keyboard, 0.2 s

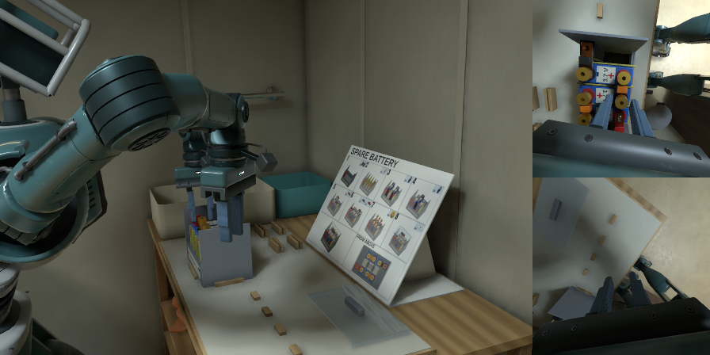R -74 289 813, -2 100 0, -43 -1 -90, 28. L -172 359 1135, 2 99 -13, -98 0 -19, 30. Base. Camera 1289, -1 23 97, 100 5 0

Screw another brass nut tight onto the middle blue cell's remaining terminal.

L> z5
